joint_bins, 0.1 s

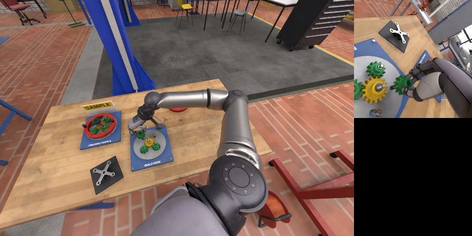R joints 80 59 95 116 -86 -53 -18, 438 -57 89, 0 0 -100, 31 95 0, 13, tips 13 25 104, 20 51 105, 5 50 105, -8 36 47. Torso joints 789. Base. Head -35 54. Camera 111 -44 592, 48 -34 -81, -57 -82 0

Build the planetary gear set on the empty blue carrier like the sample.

123 128 129 127 125 130 127 0 128 128 128 128 128 128 128 128 128 128 128 128 127 128 128 128 128 128
